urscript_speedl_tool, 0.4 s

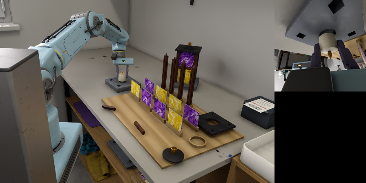R -81 443 1162, 2 92 -39, 100 0 3, 36. Base. Camera 504, 1 42 91, 100 -3 0

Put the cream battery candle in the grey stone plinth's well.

speedl(in_tool([0.003, 0.007, -0.001, 0.01, -0.03, -0.01]), a=5)
rq_move(161)
set_base([0.000, 0.000, 0.000])
